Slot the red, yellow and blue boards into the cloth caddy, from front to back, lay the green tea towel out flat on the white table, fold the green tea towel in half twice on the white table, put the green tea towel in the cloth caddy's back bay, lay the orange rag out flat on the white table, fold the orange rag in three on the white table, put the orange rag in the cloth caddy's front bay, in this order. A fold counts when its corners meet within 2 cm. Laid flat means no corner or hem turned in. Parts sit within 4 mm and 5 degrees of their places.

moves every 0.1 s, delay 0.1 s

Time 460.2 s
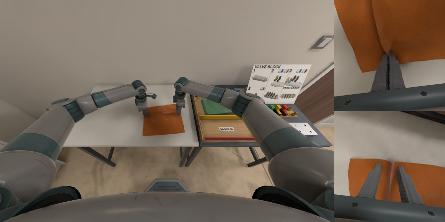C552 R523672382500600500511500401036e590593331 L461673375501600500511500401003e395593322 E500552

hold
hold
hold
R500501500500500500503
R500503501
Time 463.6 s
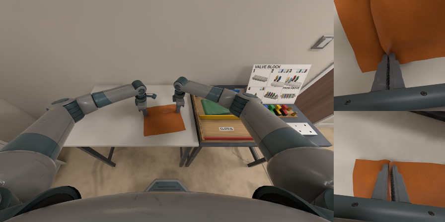C552 R522673385500600500511500401008e588593332 L461673376501600500511500401003e395593322 E500552

hold
hold
hold
R501501499500500500522
hold
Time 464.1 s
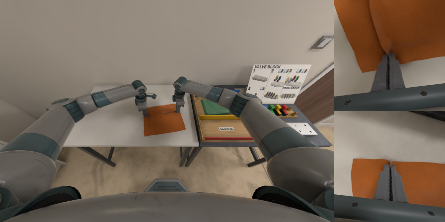C552 R522673385500600500511500401002e588593332 L461673376501600500511500401003e395593322 E500552

hold
hold
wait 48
R501501499500500500520
hold
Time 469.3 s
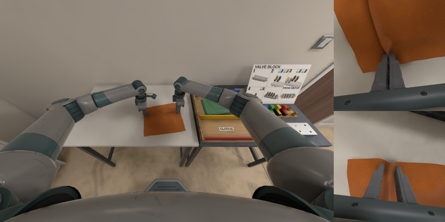C552 R522673385500600500511500401024e588593332 L461673376501600500511500401003e395593322 E500552

hold
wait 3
R501499498
R501497498
R501496501
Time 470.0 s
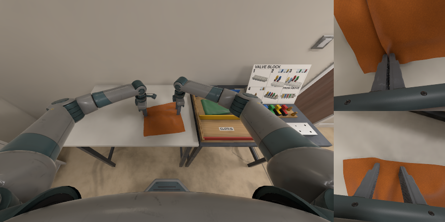C552 R522673385500600500511500401044e588593332 L461673376501600500511500401003e395593322 E500552

R501495505
R500496507
R500498507
hold
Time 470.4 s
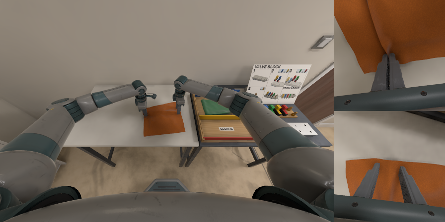C552 R522672386500600500511500401044e587592332 L461673375501600500511500401003e395593322 E500552

hold
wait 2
R500498501
R500497502
R499498503
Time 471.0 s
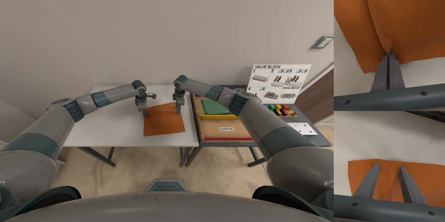C552 R522672387500600500511500401044e587592333 L461673375501600500511500401003e395593322 E500552

R499502503
R499505501
R500506500
hold
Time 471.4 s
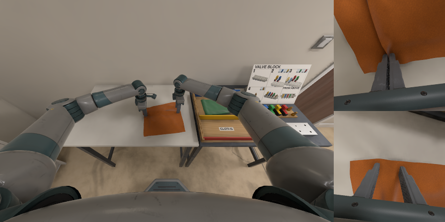C552 R522672388500600500511500401044e585592333 L461673375501600500511500401003e395593322 E500552

R501502499
R501502499
hold
hold
R501502499500500500497
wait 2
R501502499500500500496
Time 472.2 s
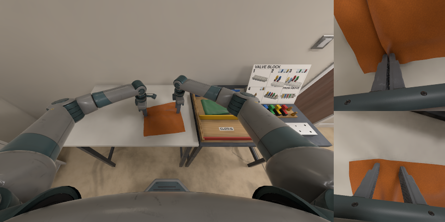C552 R522673388500600500511500401044e585593333 L461673376501600500511500401003e395593322 E500552

R501502499500500500508
R501502499500500500497
hold
hold
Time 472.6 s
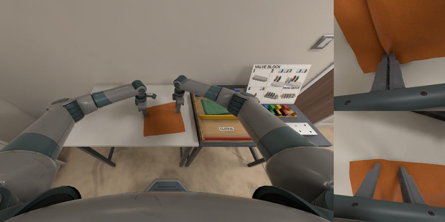C552 R522673389500600500511500401037e585593333 L461673376501600500511500401003e395593322 E500552

R501502499500500500497
hold
R501502499500500500497
hold
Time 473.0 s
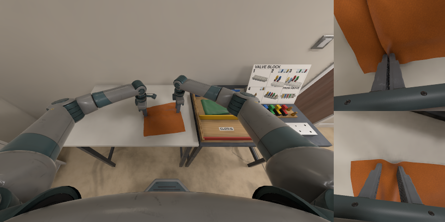C552 R522673389500600500511500401032e585593333 L461673376501600500511500401003e395593322 E500552

R501502498500500500497
hold
R501502498500500500497
hold
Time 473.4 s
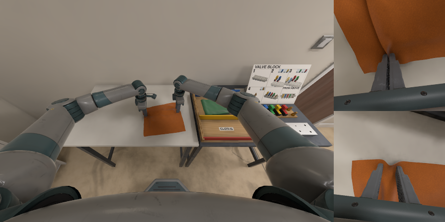C552 R522673388500600500511500401026e585593333 L461673376501600500511500401003e395593322 E500552

R501502499499500500497
hold
R501502499500500500497
hold
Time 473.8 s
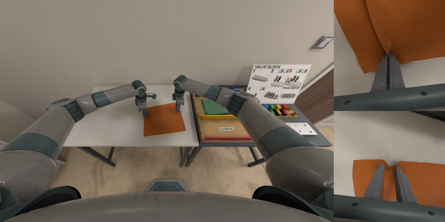C552 R522673389500600500511500401021e585593333 L461673376501600500511500401003e395593322 E500552

R501502498500500500497
hold
R501502498500501500497
hold
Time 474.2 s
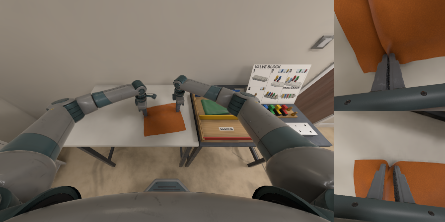C552 R522673388500600500511500401015e585593333 L461673376501600500511500401003e395593322 E500552

R501502499500500500497
hold
R500502499499500500497
hold
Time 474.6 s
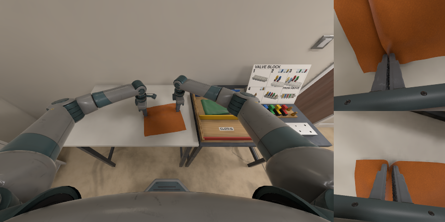C552 R522673389500600500511500401009e585593333 L461673376501600500511500401003e395593322 E500552

R501502499500500500497
hold
R501502498500500500497
hold
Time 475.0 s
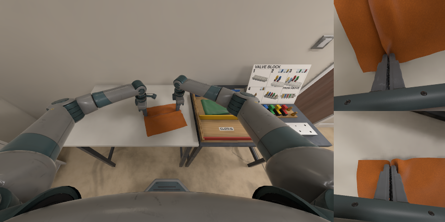C552 R522673389500600500511500401002e585593333 L461673376501600500511500401003e395593322 E500552

hold
R501502498500500500508
hold
hold
hold
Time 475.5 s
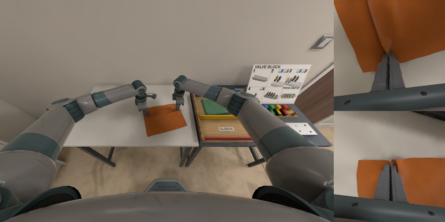C552 R522673389500600500511500401002e585593333 L461673376501600500511500401003e395593322 E500552

hold
hold
R501502498499500500490
hold
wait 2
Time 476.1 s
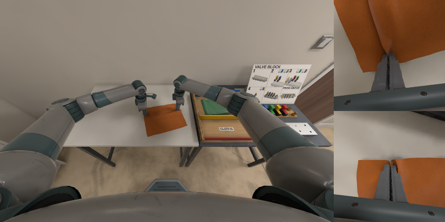C552 R522673389500600500511500401002e585593333 L461673376501600500511500401003e395593322 E500552

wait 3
R501499498501500500500e501497502 L500500497501499501500
R501495498502499500500 L501497494501498501500
R502490497503497501500 L502492490502497501500e496497500
R503484496504496501500 L502488487503496502500
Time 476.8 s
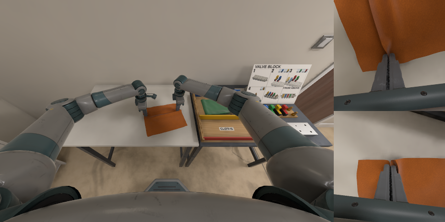C552 R522672388500600501512501401002e586591333 L461672375500600501512501401002e395593322 E500552

R503482494505495501500 L502485485505495502500
R504482492506495501500 L504484483506495502500
R503484490507495501500 L505483482507495502500
R504485488508495502500 L506484481508495502500
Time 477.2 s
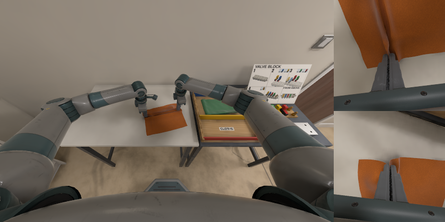C552 R523667386499600507517507402002e591589332 L462667370498600507517507402002e392591321 E500552

R504486487509495502500 L506485481509495502500
R504488485509495502500 L506486481509495502500
R504489483509495502500 L507488480509495501500
R504491482509496502500 L507490480509495502500
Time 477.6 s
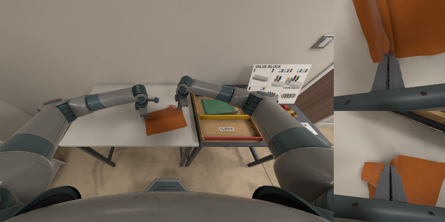C552 R524663383496599516522517404002e599589330 L464663365495599516522517404002e390592320 E500552

R505493481509496502500 L507494479509496502500
R506495480509496502500 L506496479509497502500
R507497480509497502500 L506498478509497502500
R506499480509497503500 L506499478509497503500
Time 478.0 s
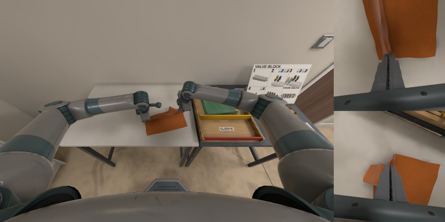C552 R525661377493596526525527407002e607589326 L466661358493596526526527407002e389593319 E500552

R505501480508498503500 L507500478508498503500
R505503481508498503500 L507502479508498503500
R505504480508499502500 L506504480508499502500
R505505480508499502500 L506507481508500502500
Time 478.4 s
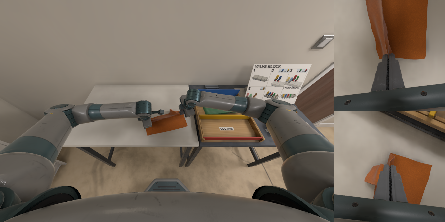C552 R527661371489593534527536411002e614592321 L468661352489593534527536411002e391597318 E500552

R504504483507500502500 L504506484507500502500
R503504487505500502500 L503504487505500502500
R502502492 L502503491503500501500
hold
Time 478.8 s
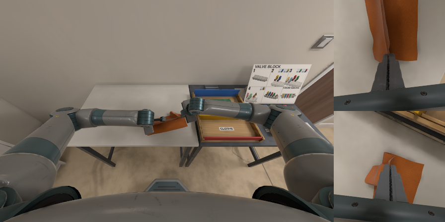C552 R528663367487590541526543413002e618595317 L469663347487590541526543413002e393601317 E500552

R501500498501500500500
hold
L500499499
hold
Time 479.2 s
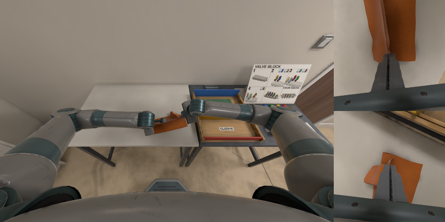C552 R529663366487590542526544414002e619596315 L470664347487590541526543414002e394602317 E500552

hold
R500499500501502499500 L499498499
R500498500501505497500 L499497499501500500500
R500496501502508495500 L499496500
R501495501503512492500 L499495500
R500494502503514491500 L499494500e499494503
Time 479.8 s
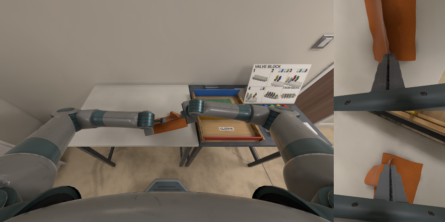C552 R529663366491590543523544413002e617596316 L469663347487590542526544414002e394602317 E500552

R501494501503515490500 L499493499
R500493501503515490500 L499493499
R501493500503514491500 L499493499
R501493500503512492500 L500494500
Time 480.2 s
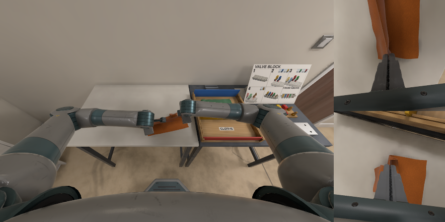C552 R529662367506589546514544412002e608598321 L469662347487590542526544414002e394601317 E500552

R501495500502510494500 L500495500
hold
R501498499501504498500
R501498499
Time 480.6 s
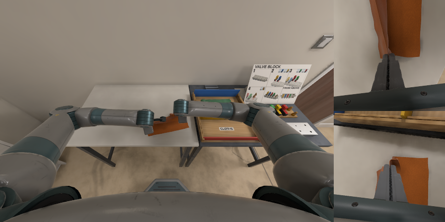C552 R529660367518587546507546411002e601600324 L469660347487590542526544414002e394600318 E500552

hold
hold
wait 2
R500498500499499500500 L499497501500500499500
R500496502498498500500 L499495503499500499500
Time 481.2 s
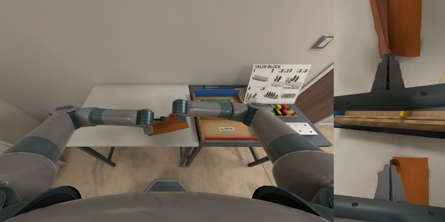C552 R530660367519586546506546411002e600600324 L469660347487590542526544414002e394600318 E500552

R499492504497497500500 L498492506497501499500
R498488507497496500500 L497490509496501498500
R497486509496495499500 L496488511495502498500
R496485510495495499500 L495488511494502498500
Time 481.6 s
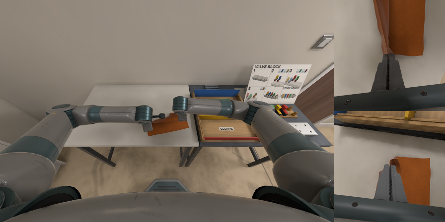C552 R529658369518588544509543410002e601598325 L469658349489591539526541412002e392598318 E500552

R495486510494495498500e494483512 L496487512493502498500
R495487510493495497500 L496486513493501498500
R496488510492495497500 L497486513493501498500
R496489509492495497500 L497487513493501498500
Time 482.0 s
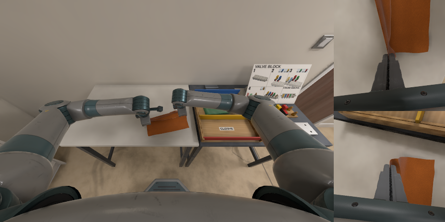C552 R528653372518590539515537408002e599593328 L467654353492594532525534409002e390593319 E500552

R497491507493496498500 L497489511494501498500
R497492506495497498500 L498492508495501498500
R498495504497498499500 L498494505
L499496502
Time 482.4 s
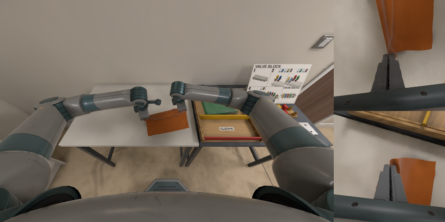C552 R527651375519593533520529407002e597589331 L466651357494596526525527407002e388589320 E500552

R500498500
hold
hold
hold
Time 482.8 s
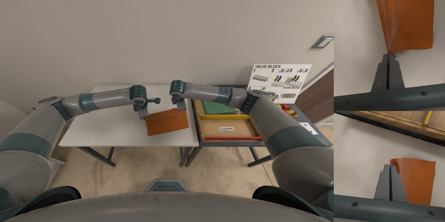C552 R526650375519593532521528406002e596588331 L466650357494597526525526407002e388589320 E500552

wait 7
R500499499499500498500
R501499499499501495500 L501499500501500501500
R501499499499502491500 L501500501503500501500
R502499499499503487500e473489512 L500500501504500502500
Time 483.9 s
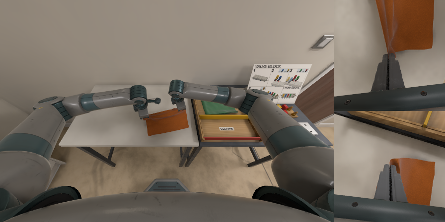C552 R526650375521592532521527406002e595588332 L466650358494596526524527407002e388589320 E500552

R502499499498503485500e468481516 L500500501505500502500
R502499499498503484500e465475518 L500500501505500502500
R503498499498503483500e463473517 L501500501505500502500
R503498499498503484500e463474515 L501499501505500502500
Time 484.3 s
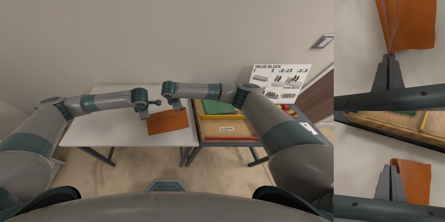C552 R527651375537588529522522405002e586583336 L466651358492595531524532408002e389589320 E500552

R503497500498503486500e467478512 L501499500505500501500
R502498500499502490500 L500499500504500501500
R502498500499501493500e483490505 L500499499
hold
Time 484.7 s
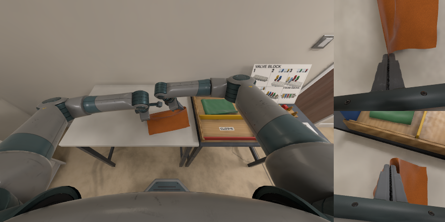C552 R528650375550583526522517404002e576576340 L467651359491593535523537410002e390590320 E500552

hold
hold
hold
hold
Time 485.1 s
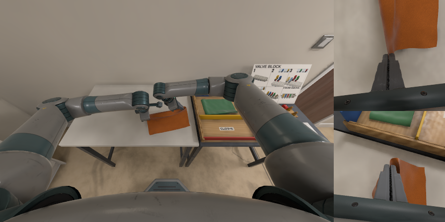C552 R528650375552582526523516404002e574575341 L466651359491593536523537410002e390590320 E500552

hold
hold
hold
hold
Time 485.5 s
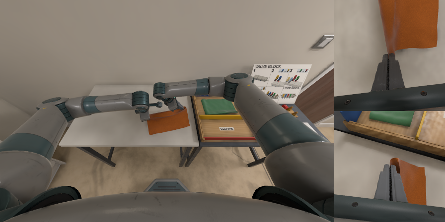C552 R528650375552582526523516404002e574575341 L466651359491593536523537410002e390590320 E500552

hold
hold
hold
hold
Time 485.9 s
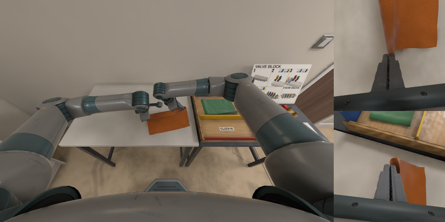C552 R528650375552582526523516404002e574575341 L466651359491593536523537410002e390590320 E500552

hold
hold
hold
hold
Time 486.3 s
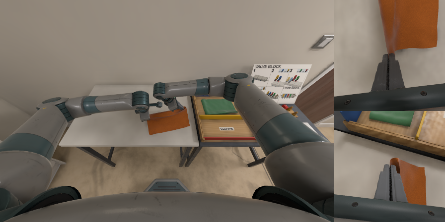C552 R528650375552582526523516404002e574575341 L466651359491593536523537410002e390590320 E500552

R501496497500500502500e503495501 L501497499500501500500
R502493496500501504500e507489501 L501494498499501500500
R502488493500501508500e516480502 L502488496497503500500
R503483489500502511500e524473501 L502482494496504499500
